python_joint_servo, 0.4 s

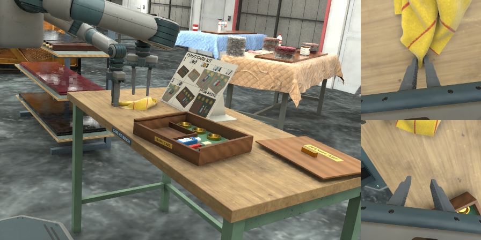R joints 76 32 -91 110 75 -86 21, 543 -122 119, 0 0 -100, 83 -55 0, 51. L joints 67 28 -96 104 65 -79 76, 524 96 12, 0 0 -100, -6 -100 0, 18. Torso joints 843. Base. Camera -317 -1676 526, 55 79 -28, 83 -55 9
right.servo_j([1.318, 0.566, -1.591, 1.913, 1.312, -1.498, 0.370])
right.gripper.move(0.051)
left.servo_j([1.164, 0.491, -1.676, 1.814, 1.140, -1.379, 1.322])
left.gripper.move(0.018)
torso.move(0.843)
base.move(0.000, 0.000, 0.000)

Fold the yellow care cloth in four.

left.servo_j([1.162, 0.492, -1.677, 1.812, 1.137, -1.376, 1.321])
left.gripper.move(0.012)
